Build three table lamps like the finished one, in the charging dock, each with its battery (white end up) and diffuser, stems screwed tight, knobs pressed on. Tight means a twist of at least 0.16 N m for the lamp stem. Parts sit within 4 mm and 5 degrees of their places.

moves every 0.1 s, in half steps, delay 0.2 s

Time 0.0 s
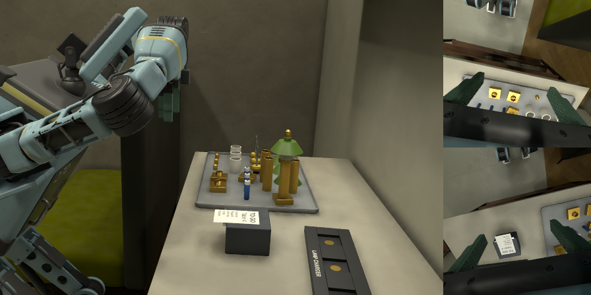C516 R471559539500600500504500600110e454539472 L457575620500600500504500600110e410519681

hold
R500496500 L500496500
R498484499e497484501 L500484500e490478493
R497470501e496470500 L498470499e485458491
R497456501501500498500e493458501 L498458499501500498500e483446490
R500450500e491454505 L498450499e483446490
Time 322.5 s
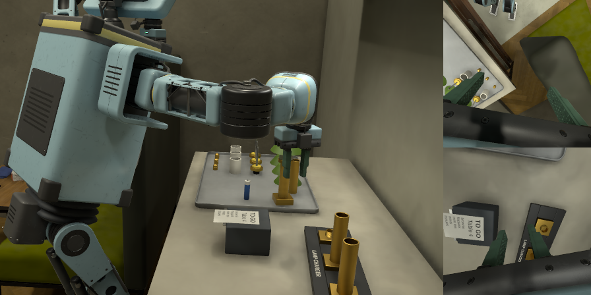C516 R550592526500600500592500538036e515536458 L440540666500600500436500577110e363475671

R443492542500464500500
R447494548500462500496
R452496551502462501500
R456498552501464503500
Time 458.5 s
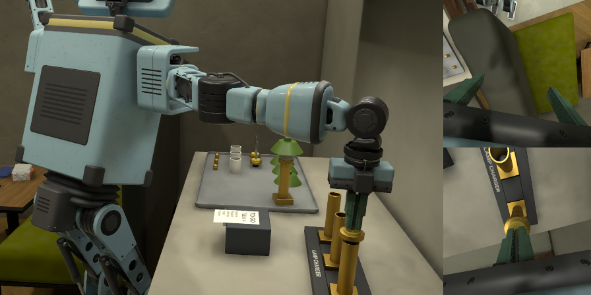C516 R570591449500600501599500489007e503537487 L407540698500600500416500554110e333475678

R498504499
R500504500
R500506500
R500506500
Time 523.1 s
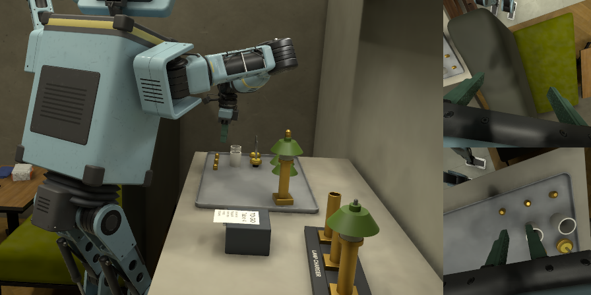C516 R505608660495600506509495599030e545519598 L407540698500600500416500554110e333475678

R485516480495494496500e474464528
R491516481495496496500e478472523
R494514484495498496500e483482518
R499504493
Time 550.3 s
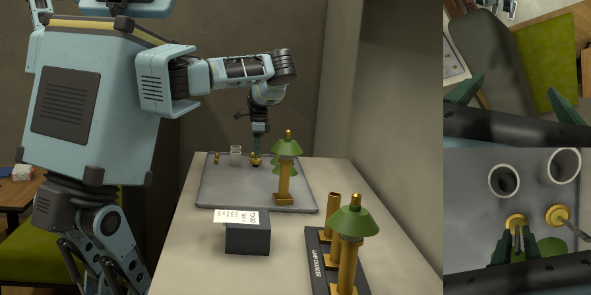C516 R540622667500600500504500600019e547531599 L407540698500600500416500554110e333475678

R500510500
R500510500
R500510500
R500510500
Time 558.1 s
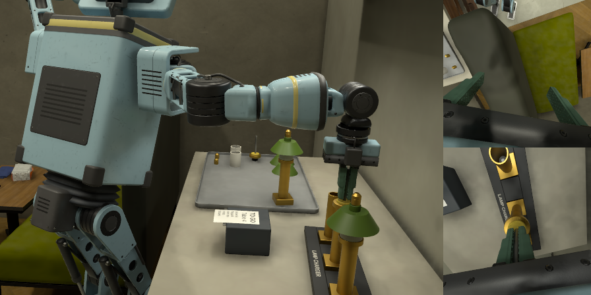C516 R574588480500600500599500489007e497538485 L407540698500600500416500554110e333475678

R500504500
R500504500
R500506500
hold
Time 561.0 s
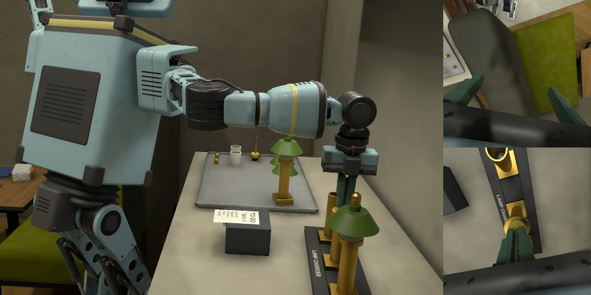C516 R573593480500600500599500489020e496540485 L407540698500600500416500554110e333475678

hold
hold
R500488500
R500472500500500500505
R499456502
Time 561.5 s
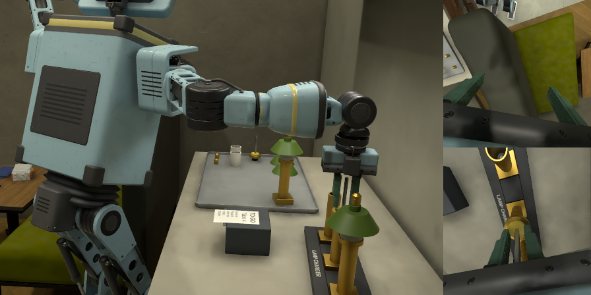C516 R573593480500600500599500489024e496540485 L407540698500600500416500554110e333475678

R501444503
R501428503e507474503
R503420508
R506432534500494500500
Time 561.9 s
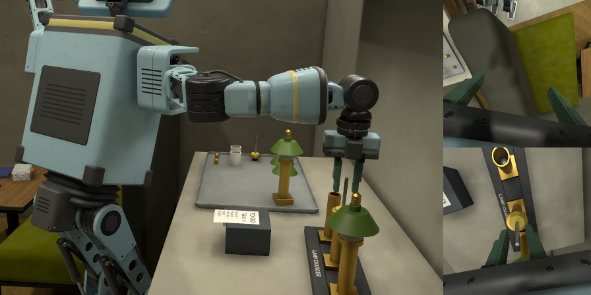C516 R574580481500600500599500489029e497535485 L407540698500600500416500554110e333475678

R508452563500488500505e511462505
R511478585500484500500
R513496592500482500505
R513506596500480500500
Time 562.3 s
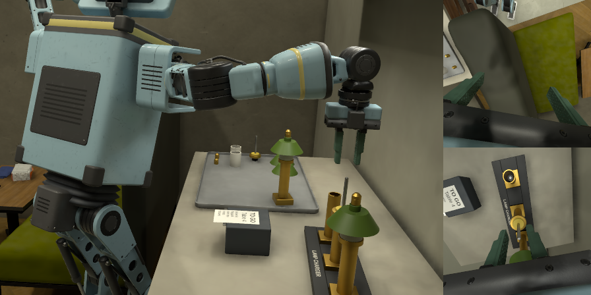C516 R575570492500600500600500496034e499528486 L407540698500600500416500554110e333475678

R511506595502480501500
R510506597502478501500e535506514
R511506595500478500505
R511506595500480500500
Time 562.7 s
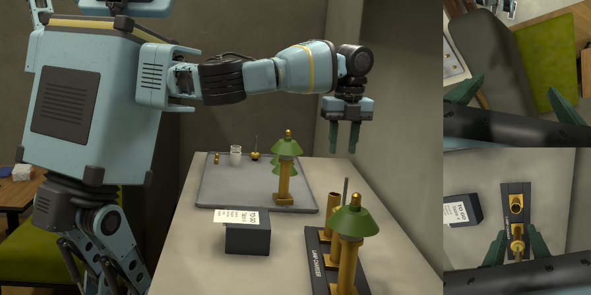C516 R578571513500600500599500512037e505528489 L407540698500600500416500554110e333475678

R511506595500480500500e546506524
R510504597502480501500
R510504597502480501505
R509506599500480500500
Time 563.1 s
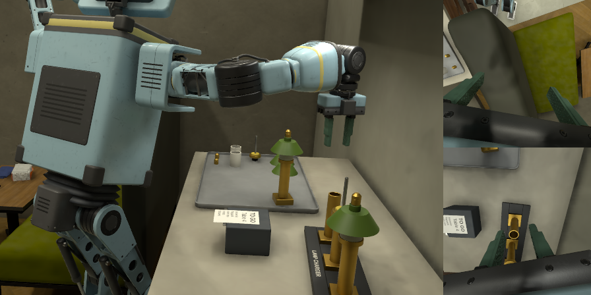C516 R580572534500600500596500527042e515529494 L407540698500600500416500554110e333475678

R509506599500480500500e556510541
R507506598500478500500
R505504599500478500505
R504504601500480500500
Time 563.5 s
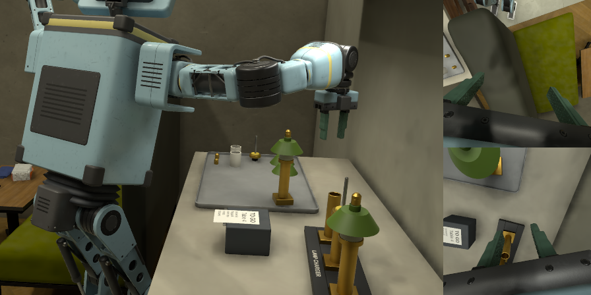C516 R581573556500600500591500542047e527530503 L407540698500600500416500554110e333475678

R506504600503480499500
R507508598502480501500
R505510593500480500504
R502508585500482500500
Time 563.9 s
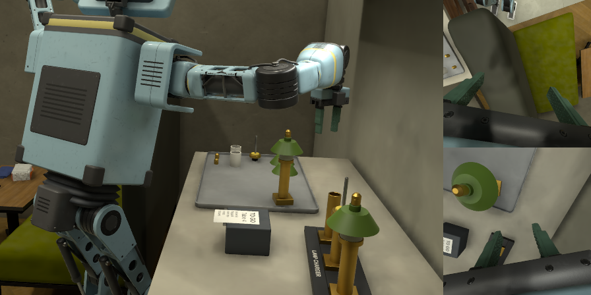C516 R583574577500600500583500555052e538533516 L407540698500600500416500554110e333475678

R501504573501486498500
R502502563501488498500
R503500550500490500500
R505500537500492500500
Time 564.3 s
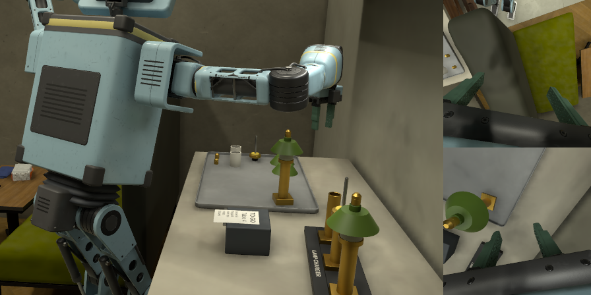C516 R583575594500600500576500565056e546536528 L407540698500600500416500554110e333475678

R503500528500494500505
R500500515
R500500504
R501500498500500500497
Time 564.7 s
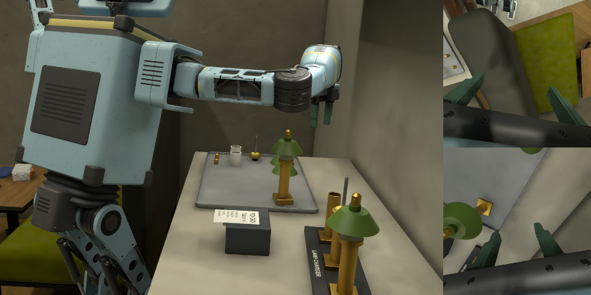C516 R583575600500600500573500568061e548538534 L407540698500600500416500554110e333475678

hold
hold
hold
hold
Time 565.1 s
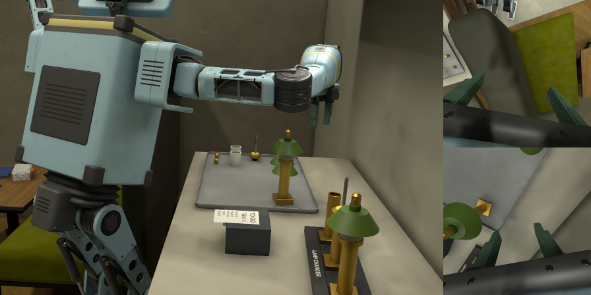C516 R583575600500600500573500568058e548538534 L407540698500600500416500554110e333475678

R498502504
R496506514502498501500
R487512532504492502500
R477518555505486503500e511500529
R466526577505482504500
R455528596506478505500e518500557
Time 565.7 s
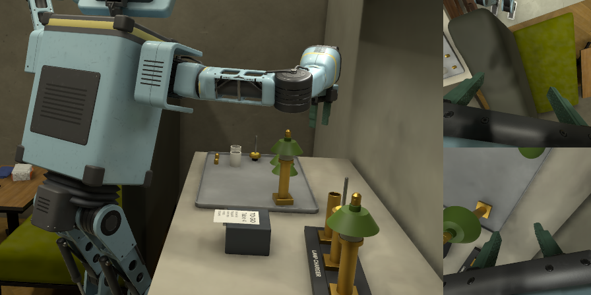C516 R582577604499600501571500571058e550538537 L407540698500600500416500554110e333475678

R441536609506474505500e517498568
R426530616506472505500e516492576
R414530619506470505500e514486584
R404536616506468505500e509484590
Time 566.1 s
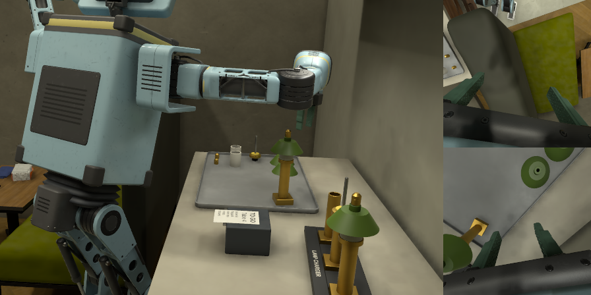C516 R571584626495600505557499582058e553537551 L407540698500600500416500554110e333475678

R398530609505466503500e501476593
R398524596504468500500e495466592
R399532579500470500500e490466592
R407528567499472497500e484460587
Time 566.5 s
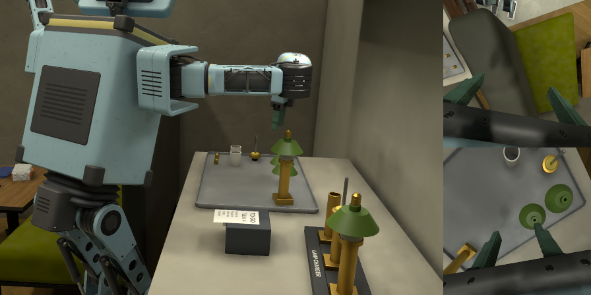C516 R549590650491599507536497593058e554532572 L407540698500600500416500554110e333475678

R417524554498474495500e478454580
R429524540499478493500e473456571
R444522527497482492500e472458560
R458516520497486492500e472458551
